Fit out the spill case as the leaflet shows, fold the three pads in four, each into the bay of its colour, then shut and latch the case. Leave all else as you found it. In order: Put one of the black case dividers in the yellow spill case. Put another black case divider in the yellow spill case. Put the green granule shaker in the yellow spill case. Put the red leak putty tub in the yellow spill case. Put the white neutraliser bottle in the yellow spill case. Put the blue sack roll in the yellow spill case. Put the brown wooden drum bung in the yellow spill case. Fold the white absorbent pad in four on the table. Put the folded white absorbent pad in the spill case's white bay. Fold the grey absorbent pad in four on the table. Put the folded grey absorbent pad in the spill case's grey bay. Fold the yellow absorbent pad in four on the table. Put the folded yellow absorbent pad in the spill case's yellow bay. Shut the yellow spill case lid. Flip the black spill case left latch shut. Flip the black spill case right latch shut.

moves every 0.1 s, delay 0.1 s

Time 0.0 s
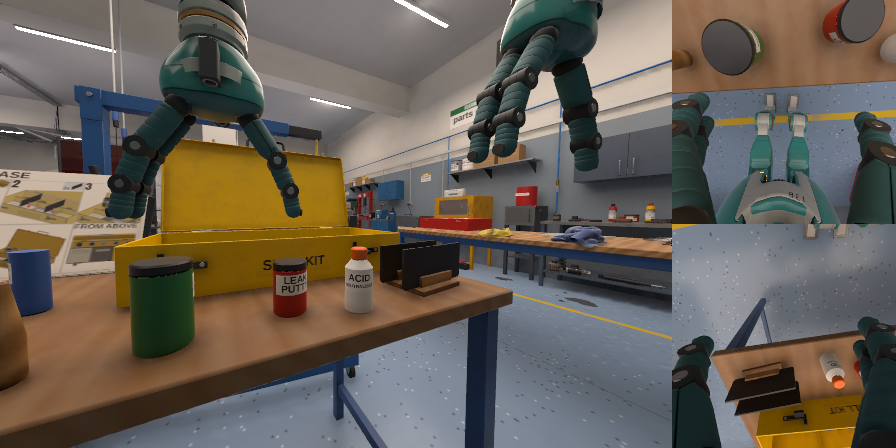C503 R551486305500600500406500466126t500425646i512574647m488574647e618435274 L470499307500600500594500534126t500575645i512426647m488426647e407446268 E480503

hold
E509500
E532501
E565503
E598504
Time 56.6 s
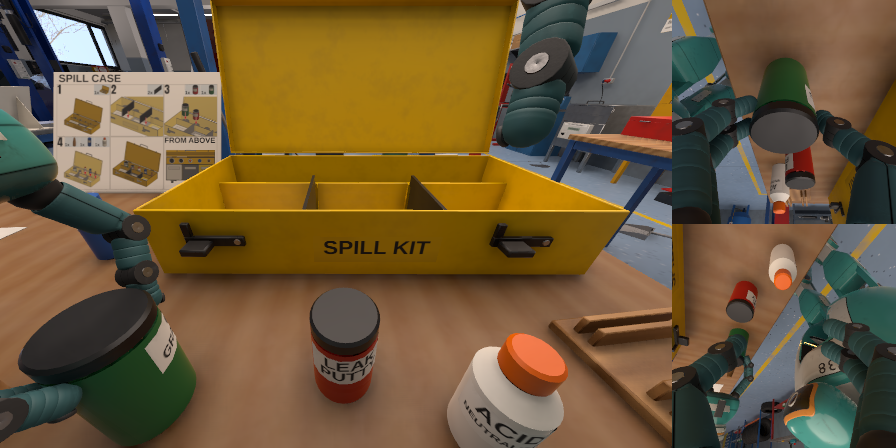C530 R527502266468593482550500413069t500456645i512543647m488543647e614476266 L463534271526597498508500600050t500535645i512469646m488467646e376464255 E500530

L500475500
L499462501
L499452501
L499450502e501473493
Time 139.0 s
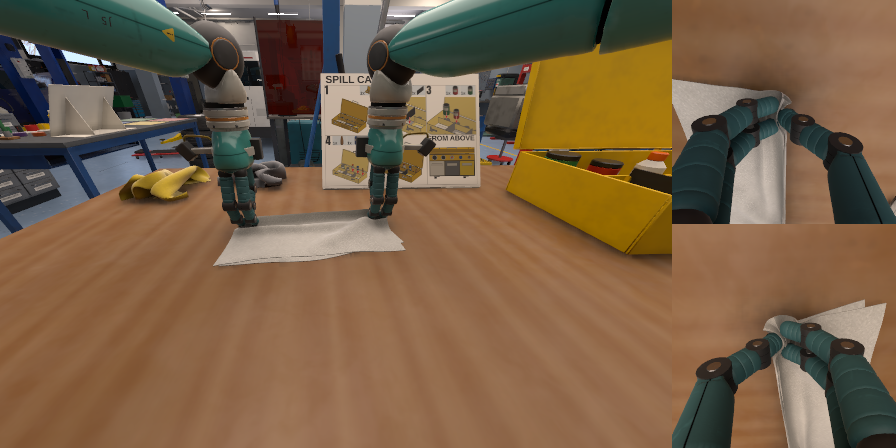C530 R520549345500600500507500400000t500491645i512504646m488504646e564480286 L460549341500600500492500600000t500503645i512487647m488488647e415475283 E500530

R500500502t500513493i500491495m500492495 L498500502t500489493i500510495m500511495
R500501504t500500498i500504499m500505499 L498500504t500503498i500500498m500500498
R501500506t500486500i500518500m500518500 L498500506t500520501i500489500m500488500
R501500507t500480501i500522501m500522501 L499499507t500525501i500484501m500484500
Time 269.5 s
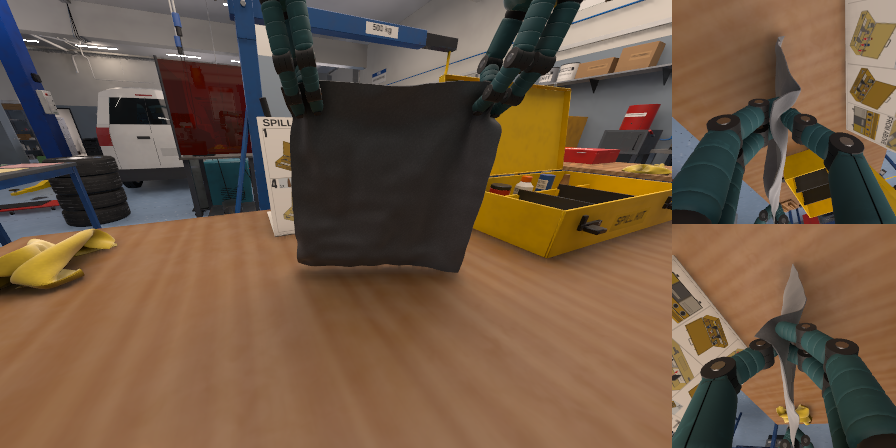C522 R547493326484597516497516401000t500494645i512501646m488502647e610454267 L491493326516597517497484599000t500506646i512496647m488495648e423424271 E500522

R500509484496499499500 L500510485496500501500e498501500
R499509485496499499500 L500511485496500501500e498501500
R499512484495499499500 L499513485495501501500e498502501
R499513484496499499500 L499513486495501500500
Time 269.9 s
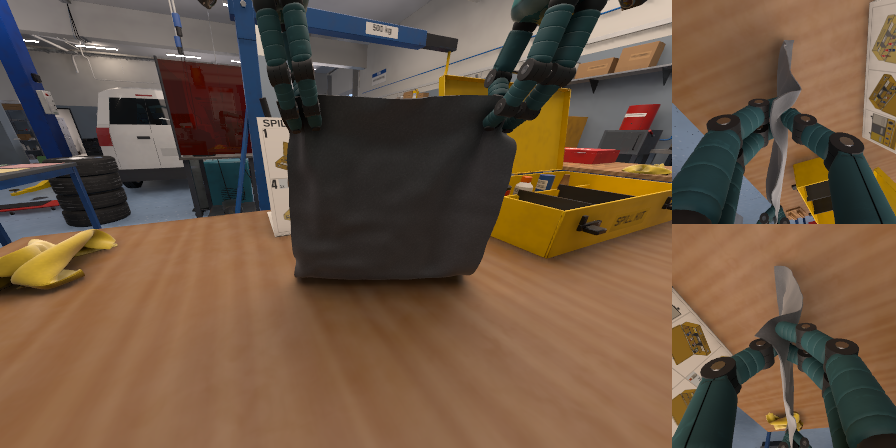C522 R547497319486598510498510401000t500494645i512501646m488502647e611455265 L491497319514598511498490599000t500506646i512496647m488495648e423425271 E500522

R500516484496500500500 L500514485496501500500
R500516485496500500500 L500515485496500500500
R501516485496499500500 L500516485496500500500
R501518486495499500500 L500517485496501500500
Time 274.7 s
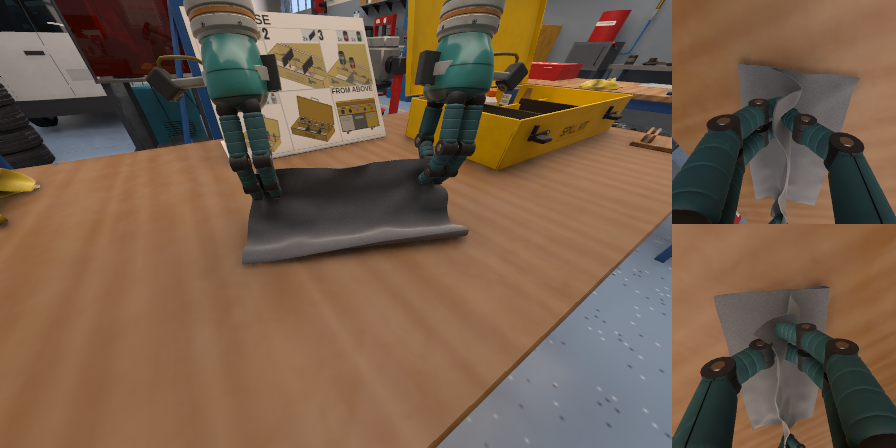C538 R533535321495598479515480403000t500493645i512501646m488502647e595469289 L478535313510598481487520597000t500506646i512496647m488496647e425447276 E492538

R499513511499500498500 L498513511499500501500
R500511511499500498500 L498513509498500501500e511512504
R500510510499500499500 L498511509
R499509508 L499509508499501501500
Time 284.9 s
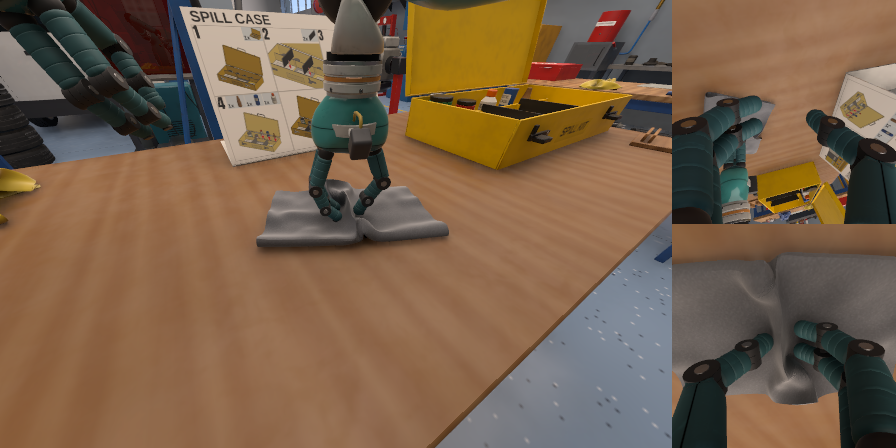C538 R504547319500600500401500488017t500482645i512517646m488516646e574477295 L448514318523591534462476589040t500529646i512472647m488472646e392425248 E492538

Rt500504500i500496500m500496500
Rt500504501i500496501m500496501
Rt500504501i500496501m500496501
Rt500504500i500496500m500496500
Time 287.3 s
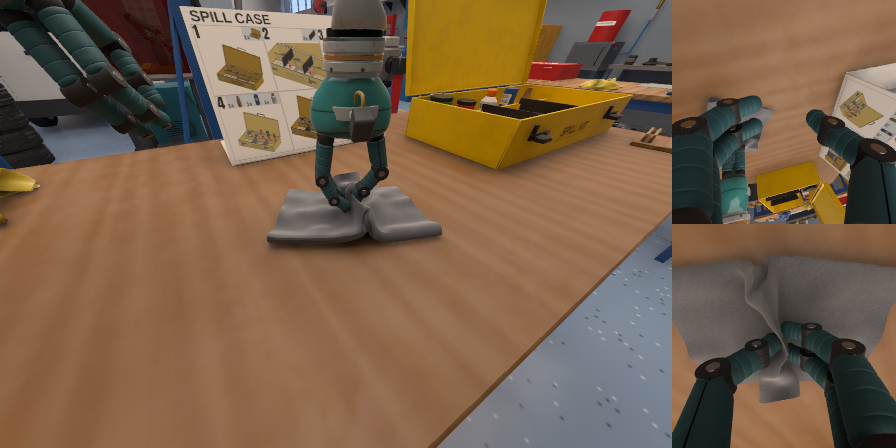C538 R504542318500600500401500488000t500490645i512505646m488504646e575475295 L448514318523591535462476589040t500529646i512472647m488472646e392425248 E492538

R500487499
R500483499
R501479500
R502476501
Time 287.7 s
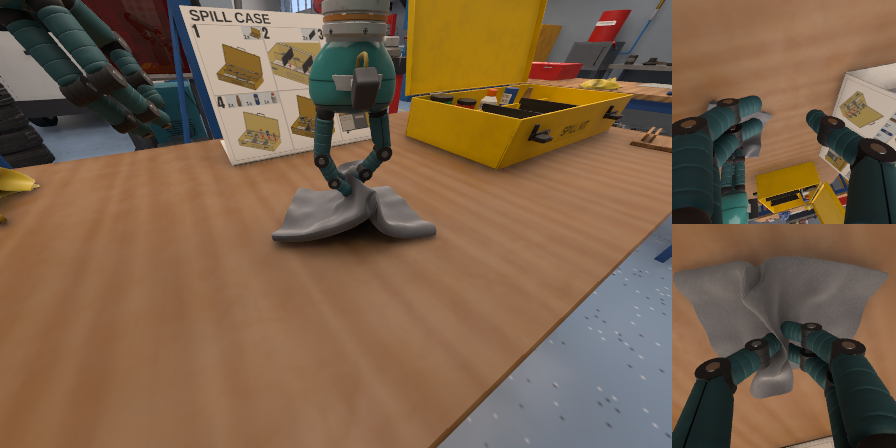C538 R504535318500600500401500488000t500490645i512505646m488504646e575471295 L448514318523591535462476589040t500529646i512472647m488472646e392424248 E492538

R502474501
R499474501
R498474500
R498475500
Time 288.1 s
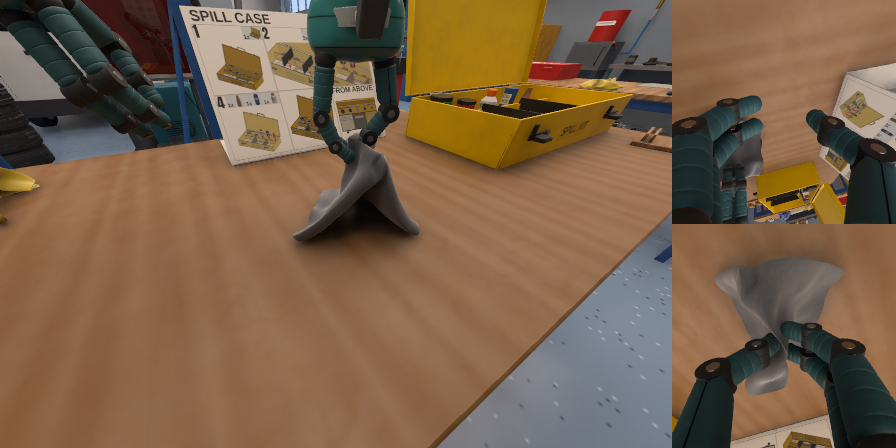C538 R504523318500600500401500488000t500490645i512505646m488504646e576465296 L448514318523591535462476589040t500529646i512472647m488472646e392425248 E492538

R499476499
R500477500
R500478500e499486499
R500483500e500488499
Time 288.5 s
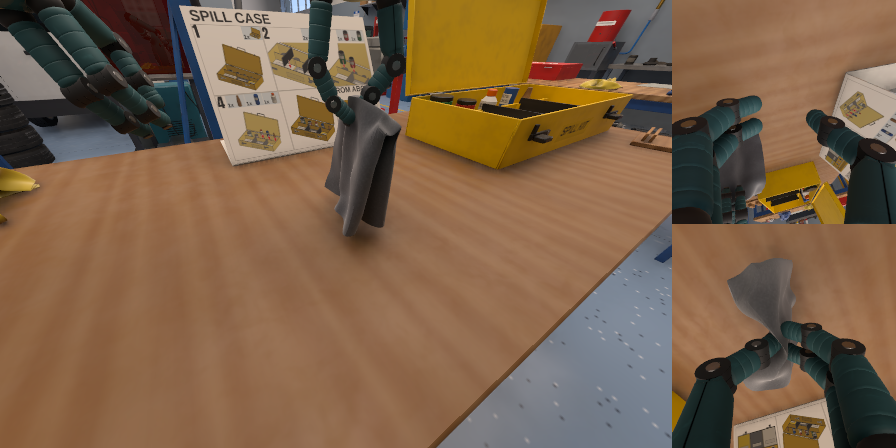C538 R504512318500600500401500488000t500490645i512505646m488504646e575460296 L448514318523591535462476589040t500529646i512472647m488472646e392425248 E492538

R501489501
hold
R500499500
hold
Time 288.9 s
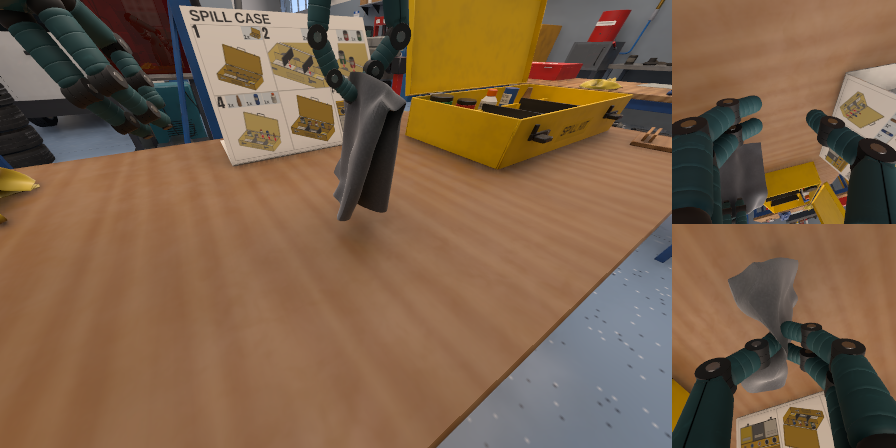C538 R504508319500600500401500488000t500490645i512505646m488504646e575456295 L448514318523591534462476589040t500529646i512472647m488472646e392425248 E492538

hold
R500500500
hold
hold
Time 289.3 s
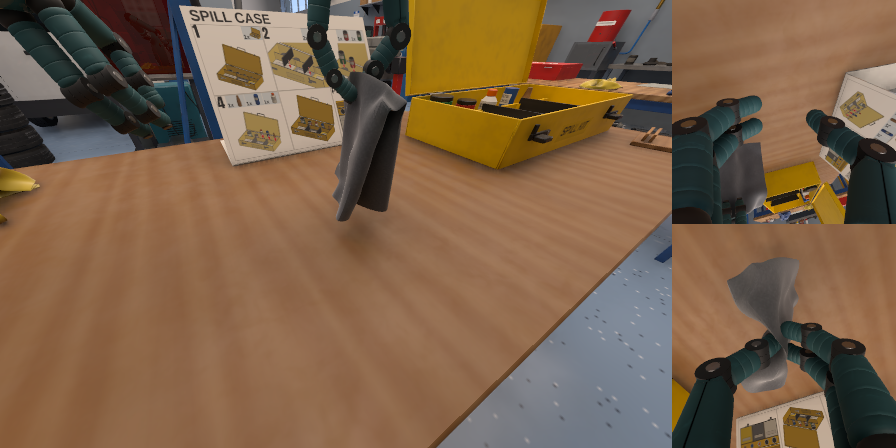C538 R504508318500600500401500488000t500490645i512505646m488504646e575456295 L448514318523591535462476589040t500529646i512472647m488472646e392425248 E492538

hold
hold
hold
hold
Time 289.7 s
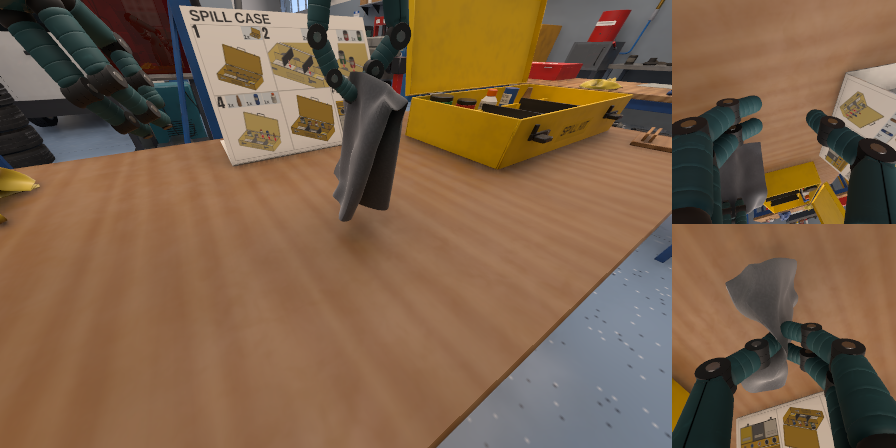C538 R504508318500600500401500488000t500490645i512505646m488504646e575456295 L448514318523591535462476589040t500529646i512472647m488472646e392425248 E492538

hold
hold
hold
R504496501500496500500 L498499499
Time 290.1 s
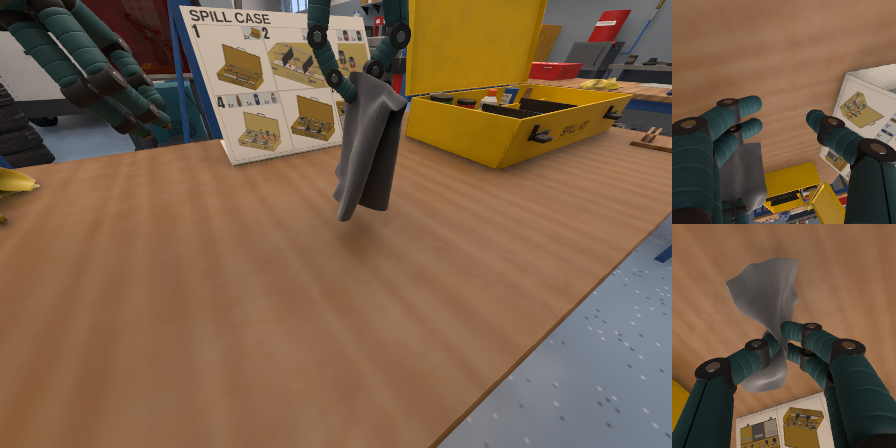C538 R504508318500600500401500488000t500490645i512505646m488504646e575456295 L448514318523591534462476589040t500529646i512472647m488472646e392425248 E492538

R508492502500491500500 L497498498500499500500
R513486504500486500500 L496496496500498500500
R517482505500482500500 L495496495500498500500
R518481506500481500500 L495497494500498500500
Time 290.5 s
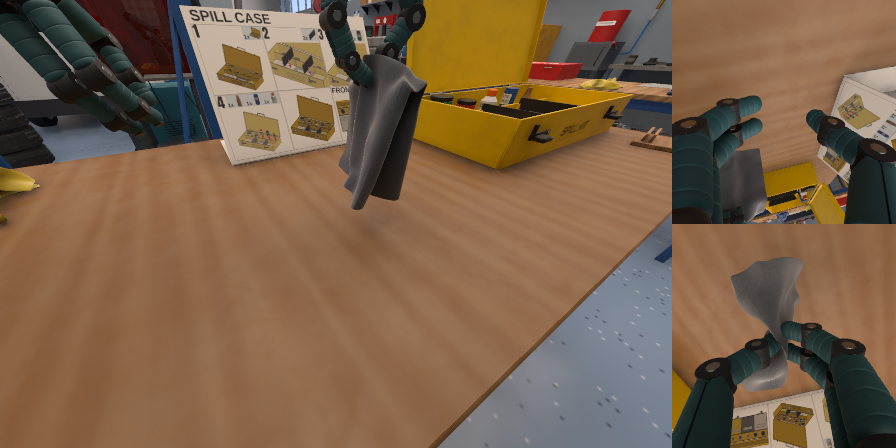C538 R508505319500600500403500475000t500490645i512505646m488504646e578455295 L447513317523591535460476589040t500529646i512472647m488472646e391424246 E492538

R517482506500481500500 L494497494500498500500
R516481505500481500500 L494497493500498500500
R516481504500481500500 L495497492500498500500
R517483504500481500500 L495497493500498500500
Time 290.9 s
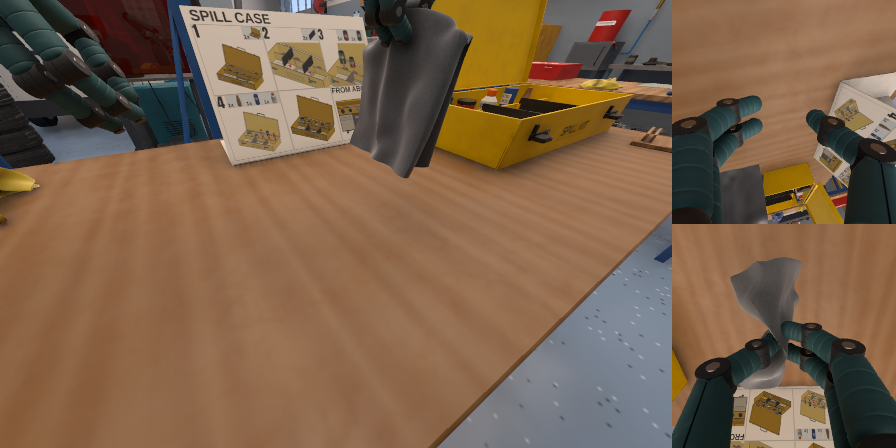C538 R516495322500600500417500445000t500490645i512505646m488504646e583452293 L444511314522591536457476587040t500529646i512472647m488472646e389423243 E492538

R518485504500481499500 L495496493500498500500
R519487505500481499500 L495496493500498500500e492503491
R519489504500481500500e513492494 L495496493500498500500e492505492
R519491504500481500500e514488492 L494497494500497500500e493502492
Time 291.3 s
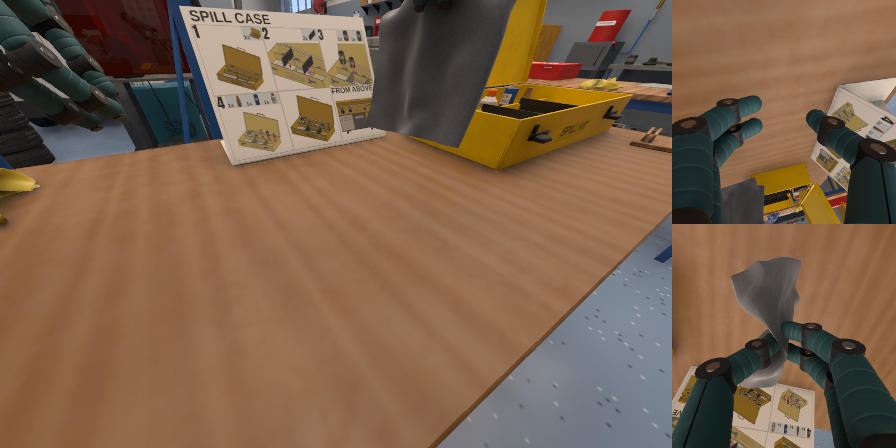C538 R524489324500600500436500423000t500490645i512505646m488504646e588449291 L442510311521591537454476586040t500529646i512472647m488472646e386423239 E492538

R519493504499481500500e513489492 L494497494
R520493505500481500500 L495495494500498500500
R521496506500481500500 L495497493500498500500
R521496507500481500500 L494497494500498500500
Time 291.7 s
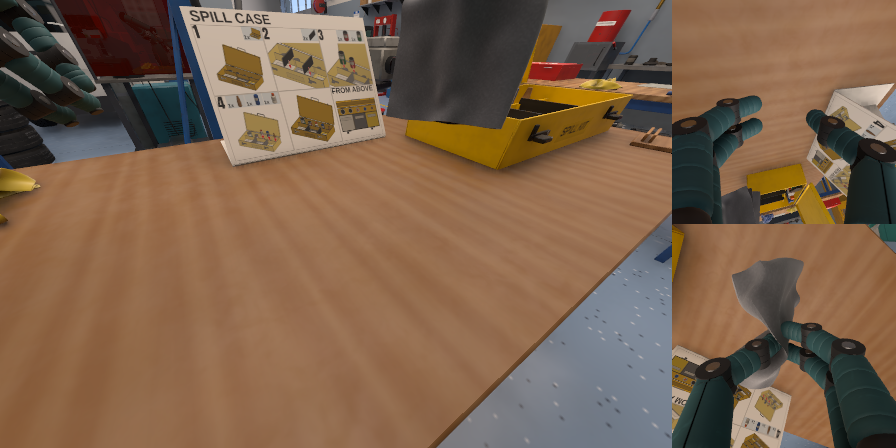C538 R533486326500600500461500408000t500490645i512505646m488504646e594445288 L439508308519591537451476584040t500529646i512472647m488472646e384424235 E492538

R520496506500481500500 L494496494500498500500
R520496505500481499500 L495496493500498500500
R519496505500481499500 L496496493500498500500
R518495505500482500500 L495497494500498500500
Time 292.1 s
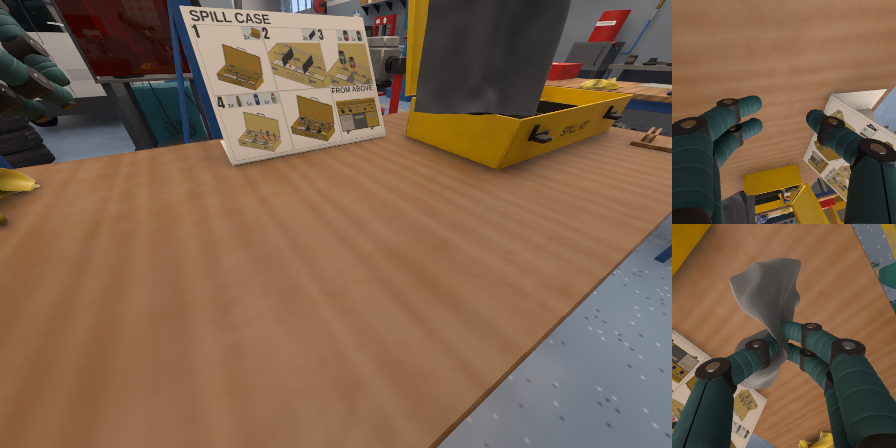C538 R541484328500600499486500401000t500490645i512505646m488504646e599446285 L437506306518591538449476583040t500529646i512472647m488472646e381424231 E492538

R517496504500485500500e509494493 L495498495
R513497503500488500500e508491493 L496499496500499500500
R509497502500491500500e505493495 L498499497
R505499502e502497497 L499499498
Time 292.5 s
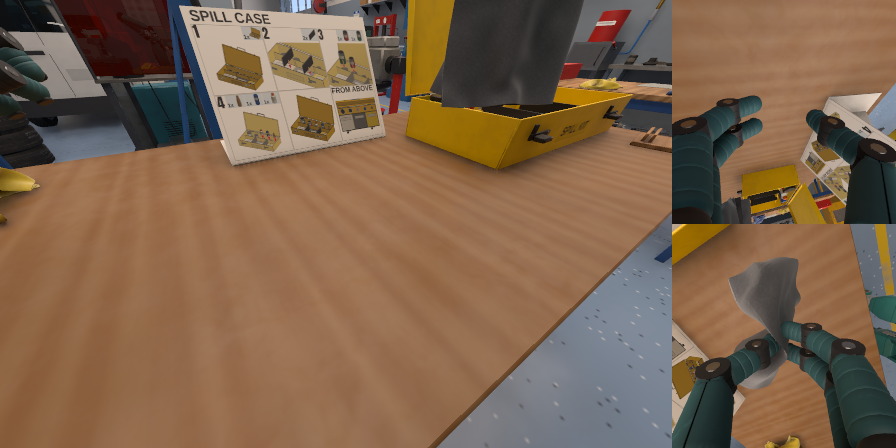C538 R548482330500600500510499400000t500490645i512505646m488504646e602444283 L435505304517591539447475581040t500529646i512472647m488472646e379424228 E492538

L500499500500499500500
R500501500500500500500
hold
hold
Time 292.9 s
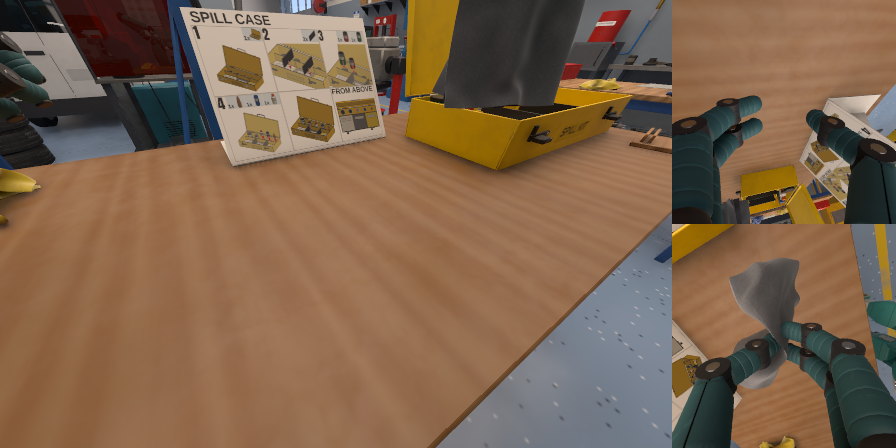C538 R550483330500600499513499401000t500490645i512505646m488504646e603444282 L435506303517591539446476581040t500529646i512472647m488472646e380424228 E492538

L500499500
R500499500
R500499500 L500499500
hold
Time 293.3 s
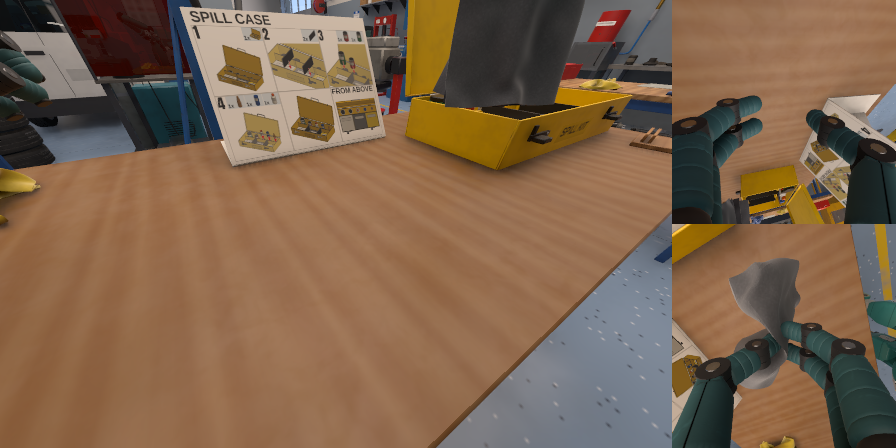C538 R550482330500600500513500401000t500490645i512505646m488504646e603443282 L435505303517591539446476581040t500529646i512472647m488472646e380424228 E492538

hold
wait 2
B500499500
B500497501
L500500500 B501495502
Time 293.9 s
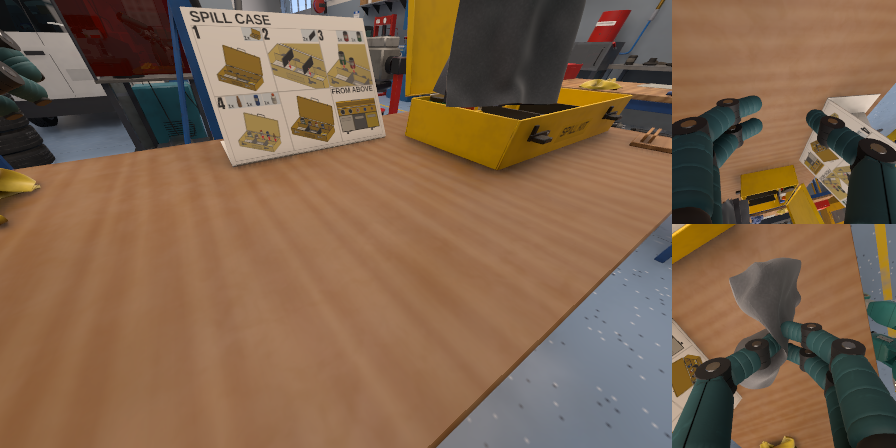C538 R550482330500600500513500401000t500490645i512505646m488504646e603443282 L435505303517591539446476581040t500529646i512472647m488472646e380424228 E492538

B501493503
B501490503
B501488504
B501486505
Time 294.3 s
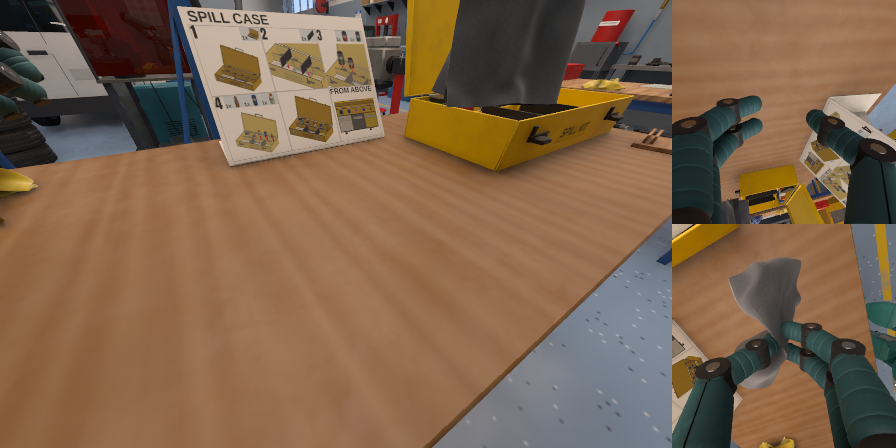C538 R550482330500600500513499401000t500490645i512505646m488504646e604443282 L435505303517591539446476581040t500529646i512472647m488472646e380424227 E492538

B501484506
B502482507
B502480507
B502478508
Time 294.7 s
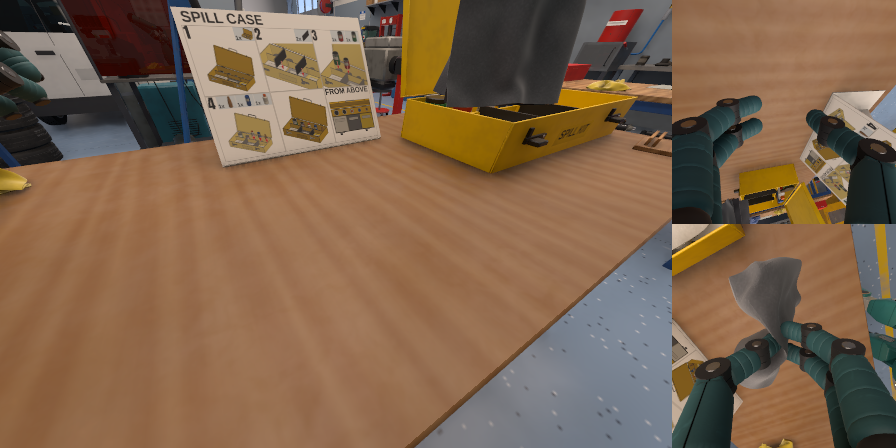C538 R550482330501600500513500401000t500490645i512505646m488504646e604443283 L435505303517591539446476581040t500529646i512472647m488472646e381424227 E492538

B503476509
B503474509
B503473509
B503472510
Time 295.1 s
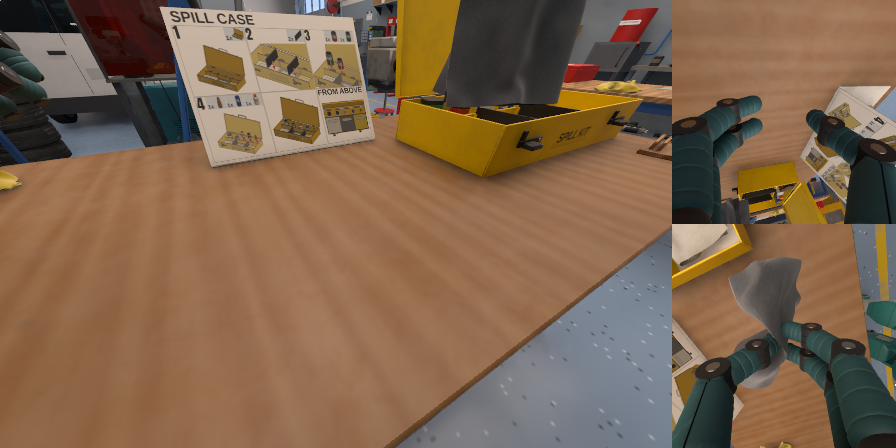C538 R550482330501600500513500401000t500490645i512505646m488504646e603443282 L435505303517591539446475581040t500529646i512472647m488472646e380424227 E492538

B503470511
B503468512
B503467512
B504466512
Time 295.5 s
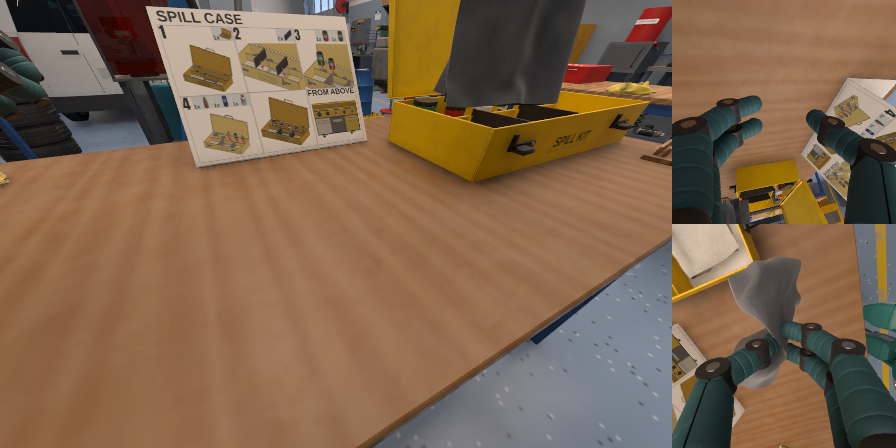C538 R550482330501600500513500401000t500490645i512505646m488504646e603443282 L435505303517591539446476581040t500529646i512472647m488472646e380424228 E492538

B504465513
B504464513
B504463513
B504462514
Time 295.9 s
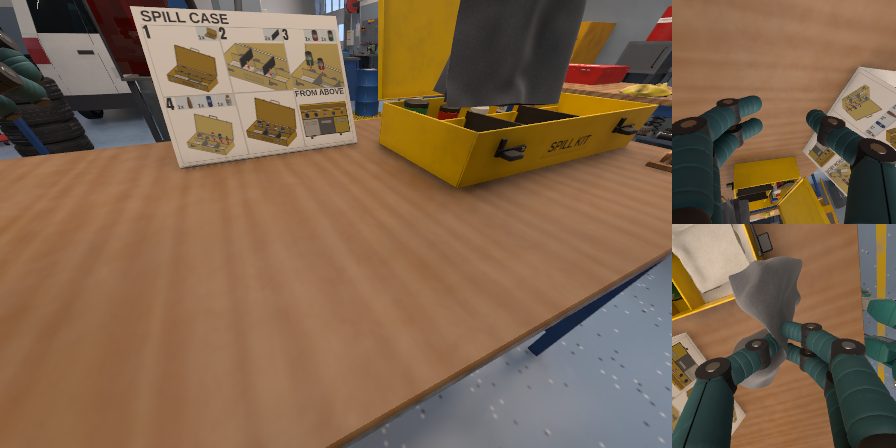C538 R550482330501600500513499401000t500490645i512505646m488504646e603443282 L435505303517591539446476581040t500529646i512472647m488472646e380424227 E492538

B504462514
B504461514
B504461514
B504461514
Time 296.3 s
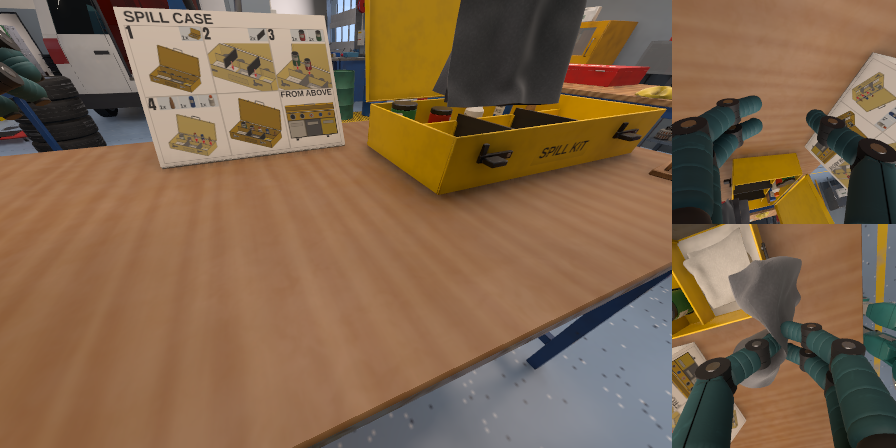C538 R550482330501600500513499401000t500490645i512505646m488504646e603443282 L435505303517591539446475581040t500529646i512472647m488472646e380424227 E492538

B504460514
B505460515
B505461515
B504461514
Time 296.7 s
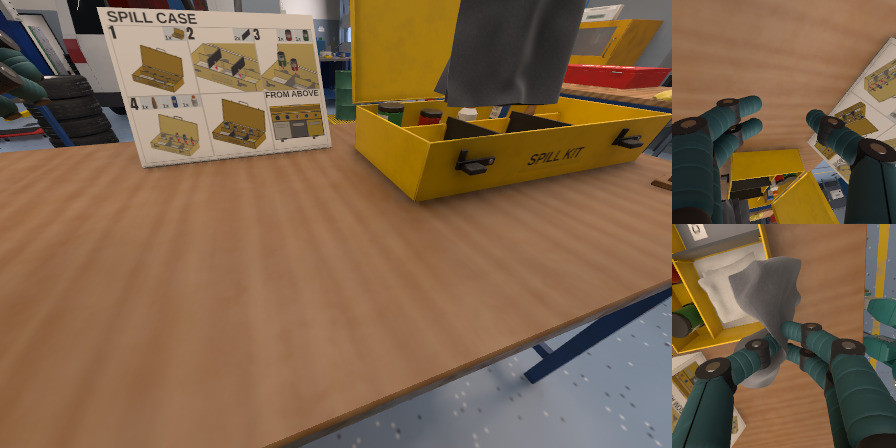C538 R550482330500600500513500401000t500490645i512505646m488504646e603443282 L435505303517591539446475581040t500529646i512472647m488472646e379424228 E492538

B504461513
B504462514
B504463514
B504463513
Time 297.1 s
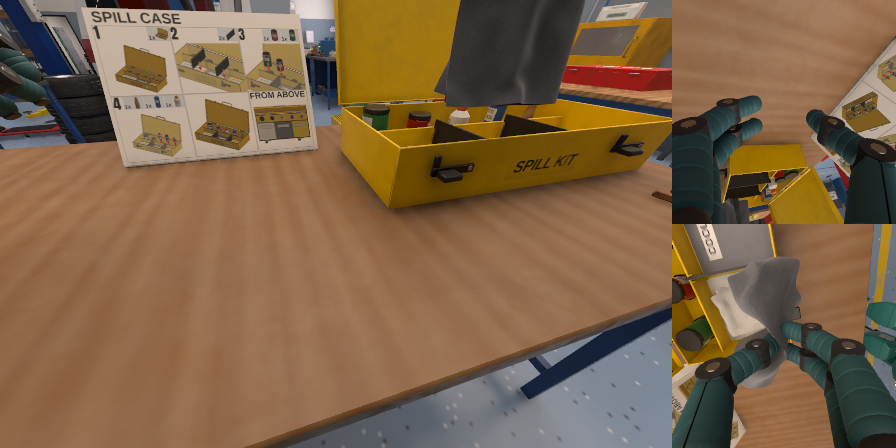C538 R550482330500600500513500401000t500490645i512505646m488504646e603443282 L435505303517591539446475581040t500529646i512472647m488472646e379424227 E492538

B504464513
B504465513
B503466512
B503467511
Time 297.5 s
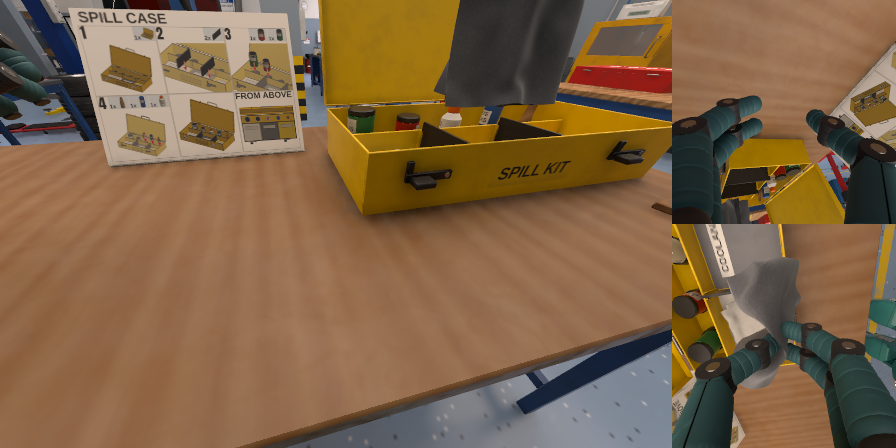C538 R550482330500600500513499401000t500490645i512505646m488504646e603443282 L435505303517591539446475581040t500529646i512472647m488472646e379424227 E492538

B503469511
B503470511
B503472511
B503473510
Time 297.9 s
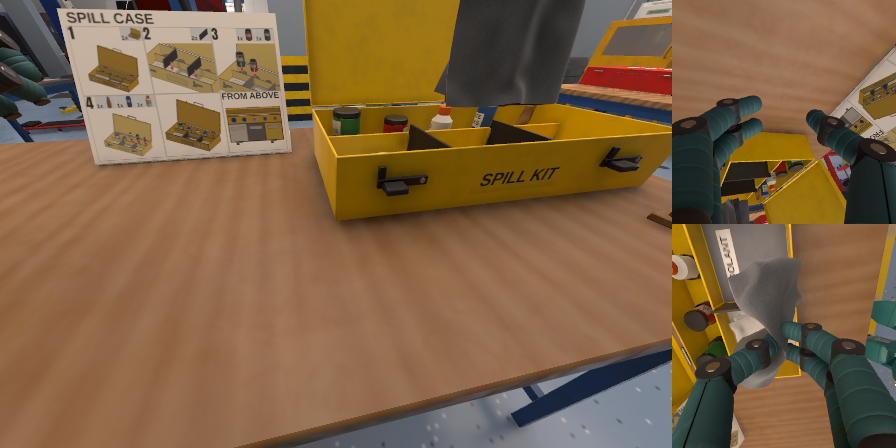C538 R550482330500600500513500401000t500490645i512505646m488504646e604443283 L435505303517591539446475581040t500529646i512472647m488472646e381424227 E492538

B503475509
B503477508
B502479508
B502480507
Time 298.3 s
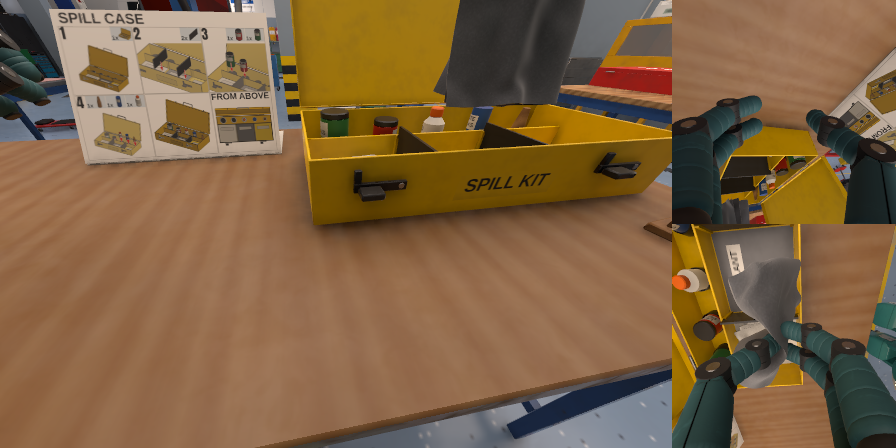C538 R550482330500600500513500401000t500490645i512505646m488504646e603443282 L435505303517591539446475581040t500529646i512472647m488472646e379424227 E492538

B502482506
B501485505
B501487505
B501489504
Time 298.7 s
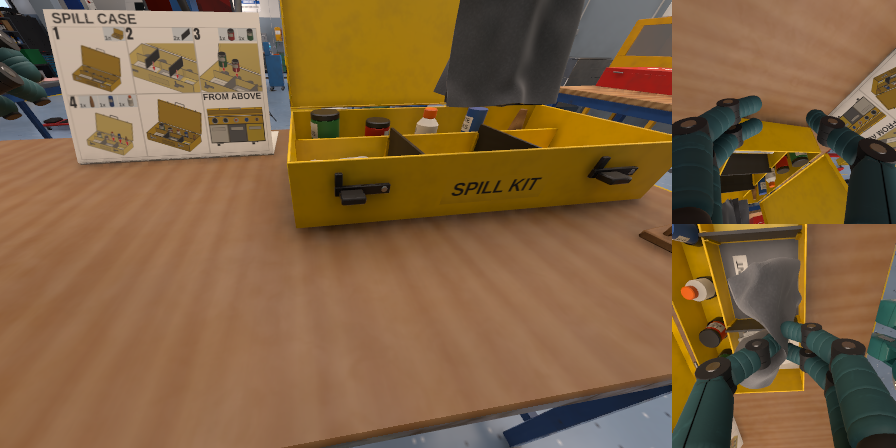C538 R550482330500600500513499401000t500490645i512505646m488504646e603443282 L435505303517591539446475581040t500529646i512472647m488472646e379424227 E492538

B501491503
B501493503
B500495502
hold
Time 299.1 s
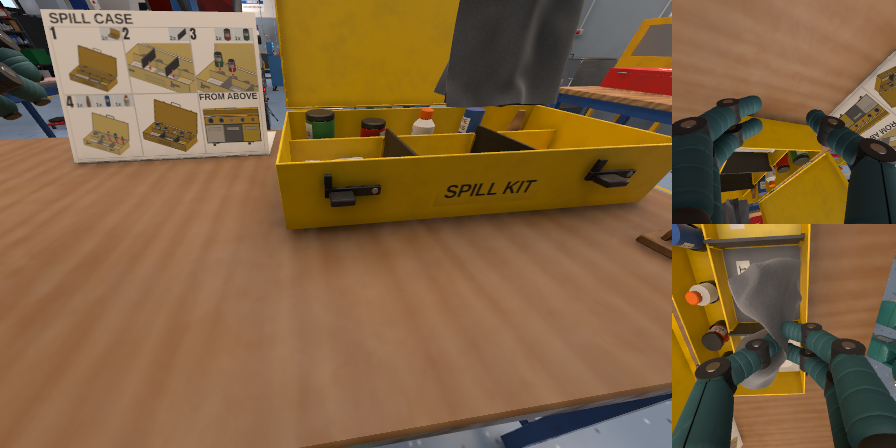C538 R550482330500600500513500401000t500490645i512505646m488504646e603443282 L435505303517591539446475581040t500529646i512472647m488472646e379424227 E492538

hold
hold
hold
hold
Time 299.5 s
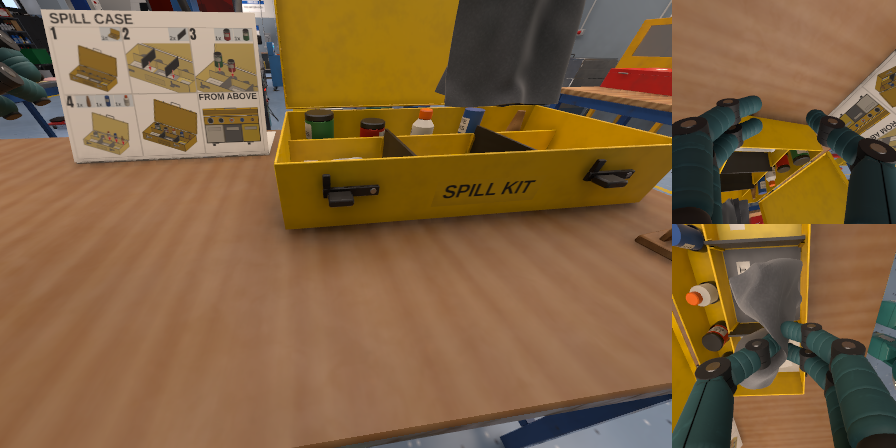C538 R550482330500600500513500401000t500490645i512505646m488504646e603443282 L435505303517591539446475581040t500529646i512472647m488472646e380424228 E492538

hold
hold
hold
hold
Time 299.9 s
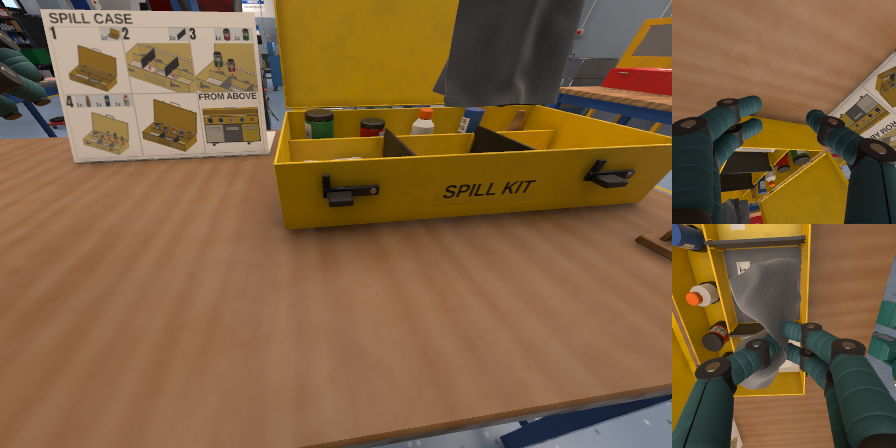C538 R550482330500600500513500401000t500490645i512505646m488504646e603443282 L435505303517591539446475581040t500529646i512472647m488472646e379424227 E492538

E488492
E461477
E431459
E410447
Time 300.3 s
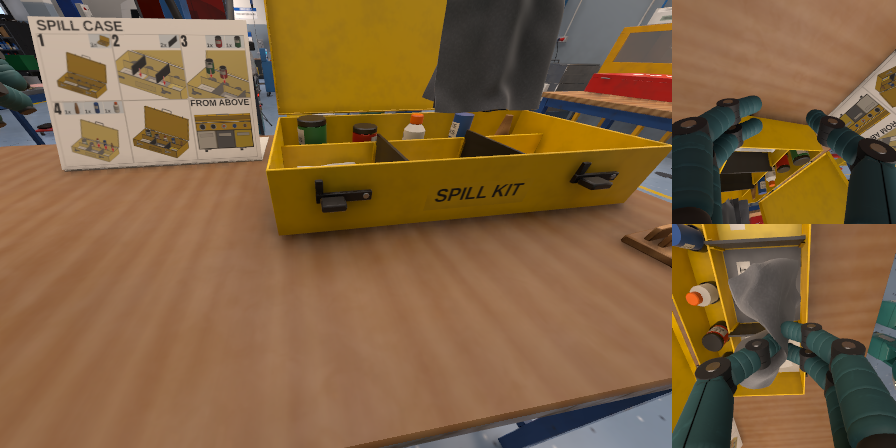C536 R544483332500600500519500402000t500490645i512505646m488504646e600444287 L431506299515591540442476578040t500529646i512472647m488472646e380425221 E489536

E411447
E434461
hold
hold
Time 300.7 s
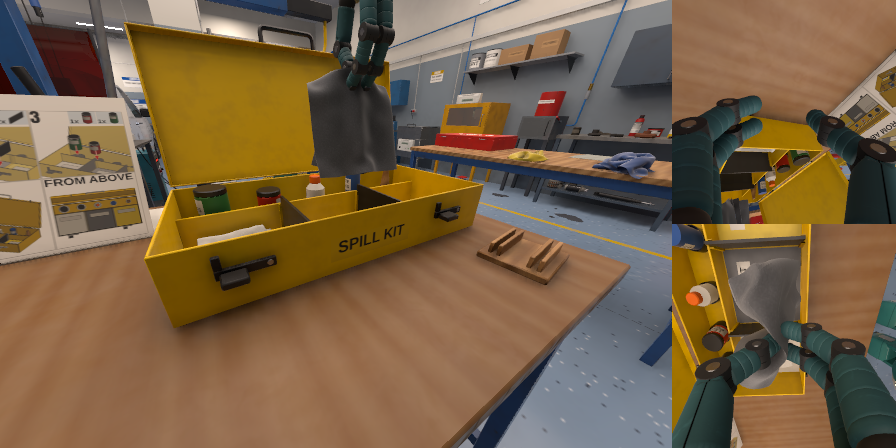C524 R504488340501600500552500415000t500490645i512505646m488504646e572449318 L410511269500591542418476552040t500529646i512472647m488472646e390430177 E468524

hold
hold
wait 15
R500501500
R501507501499500499500
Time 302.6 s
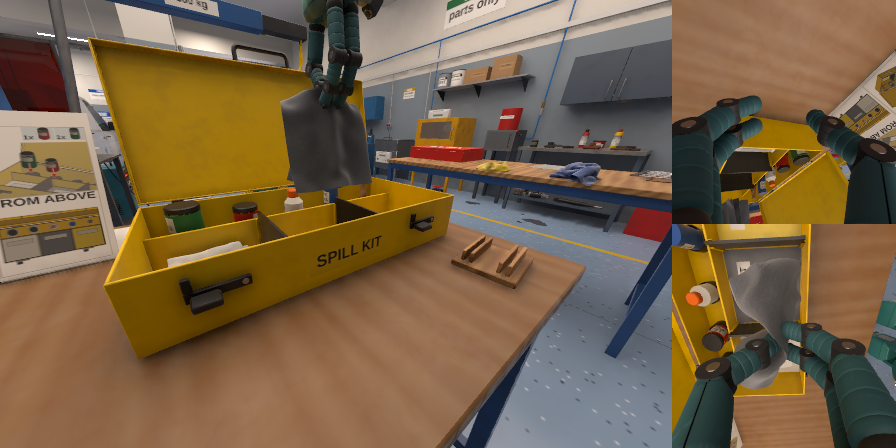C522 R498489340501600500557500418000t500490645i512505646m488504646e567450321 L408512264498591542416476548040t500529646i512472647m488472646e393431171 E465522

R502515502497500498500
R501522503496500497500
R501527503495500497500
R503531503495500497500
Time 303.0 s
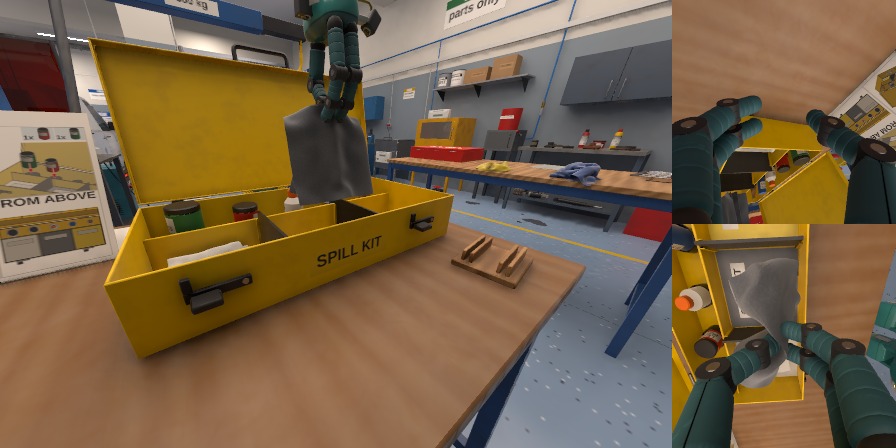C522 R498495341503600496557495418000t500490645i512505646m488504646e566453322 L408512264498591542416476548040t500529646i512472647m488472646e393431171 E465522

R503531502495500497500
R502528501496500497500
R501524500497500497500
R500521499497500498500
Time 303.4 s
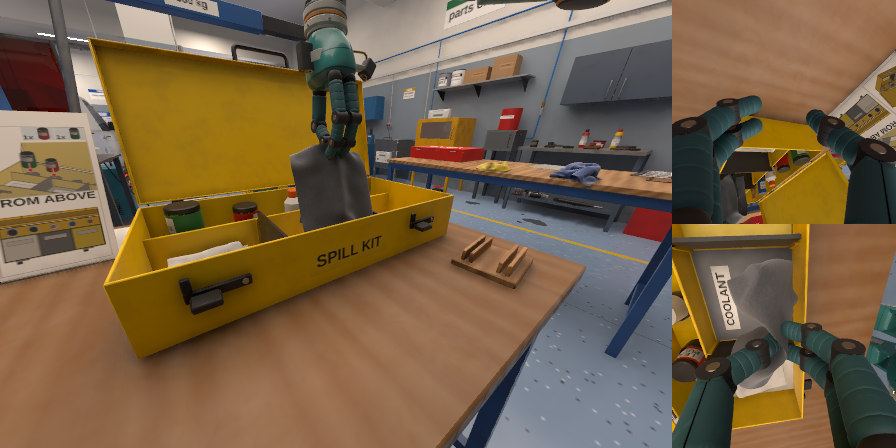C522 R500508342508599489556486418000t500490645i512505646m488504646e565459323 L408512264498591542416475548040t500529646i512472647m488472646e393431171 E465522

R500520499497500498500e496506501
R501520500497500498500
R501519500497500498500
R500520500497500498500
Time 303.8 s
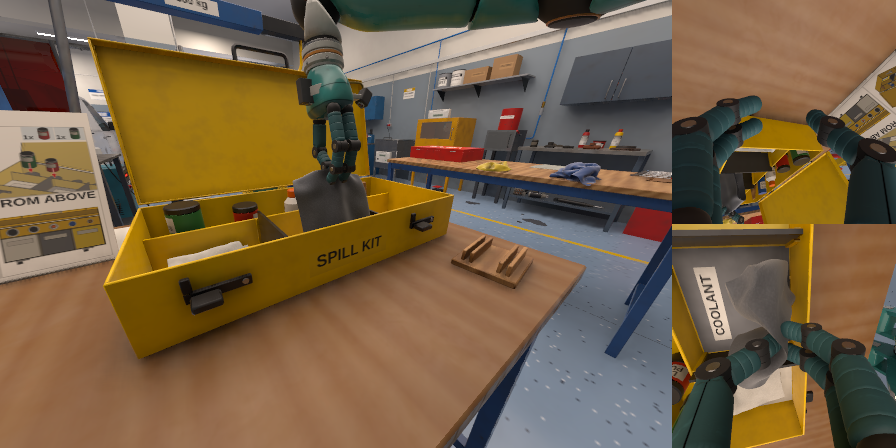C522 R500516341511598484556481419000t500490645i512505646m488504646e563463324 L408512264498591542416476548040t500529646i512472647m488472646e393431171 E465522

R499518502498500499500
R497514506
R494509509502500501500
R492507510503500502500
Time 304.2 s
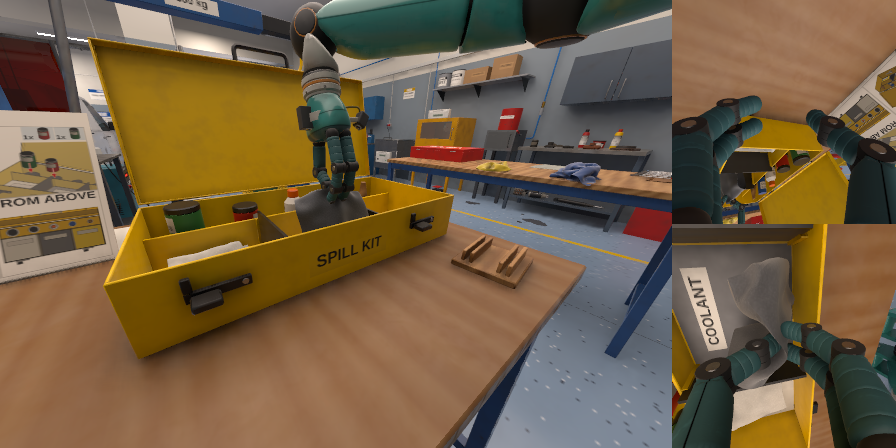C522 R499525342513597481555477420000t500490645i512505646m488504646e560467324 L408512264498591542416475548040t500529646i512472647m488472646e393431171 E465522

R492506511
R492506511502500501500
R493506510503500501500
R494504507502500501500
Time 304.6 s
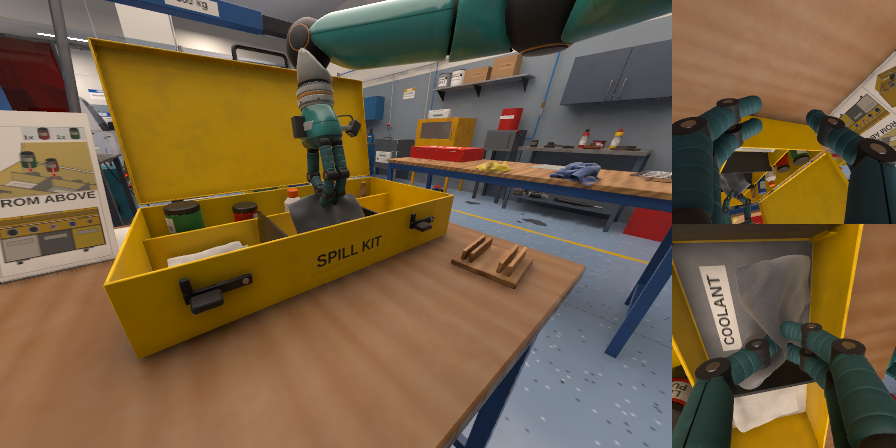C522 R496527346512598483555480419000t500490645i512505646m488504646e557469324 L408512264498591542416475548040t500529646i512472647m488472646e393431171 E465522

R495503505501500501500
R497501503
hold
hold
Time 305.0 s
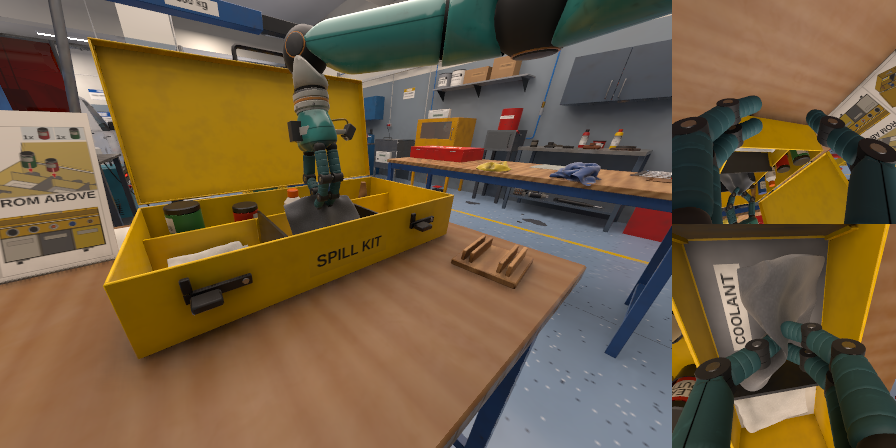C522 R494529350510598486556482419000t500490645i512505646m488504646e555470324 L408512264498591542416476548040t500529646i512472647m488472646e393431171 E465522

hold
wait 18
R502491497
R505482494501500501500
R506473492503500502500
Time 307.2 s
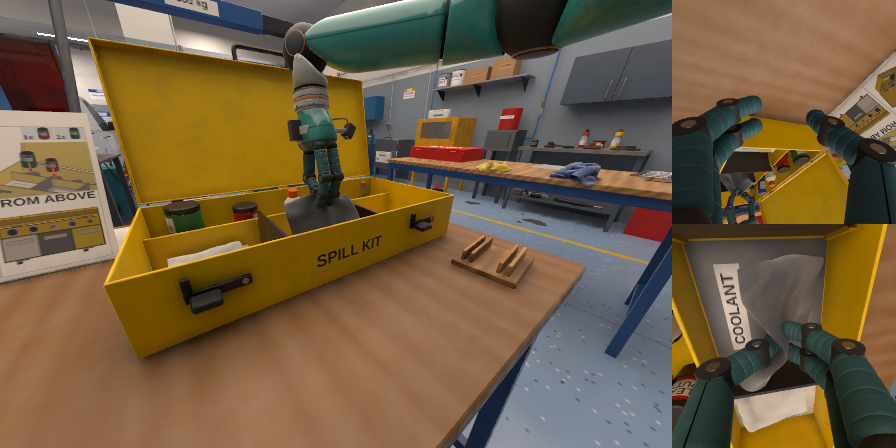C522 R494528349510598486556482419000t500490645i512505646m488504646e555469324 L408512264498591542416476548040t500529646i512472647m488472646e393431171 E465522

R506468490503500502500e515480499
R507464491502500502500
R508464491502500501500
R509467489502500501500
